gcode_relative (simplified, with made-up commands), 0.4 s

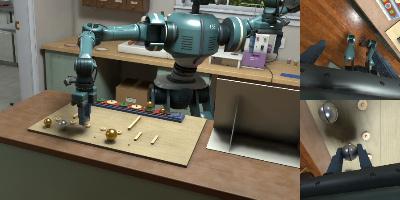R 451 -566 64, 0 -1 -100, -85 53 -1, 32. L 364 204 322, 0 0 -100, 0 -100 0, 110. Base. Camera 1588 -613 581, -90 24 -35, 23 97 6

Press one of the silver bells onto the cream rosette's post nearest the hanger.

T1 G91 G1 X-55.1 Y69.8 Z13.4 A0.0 B0.0 C0.0 S0.1
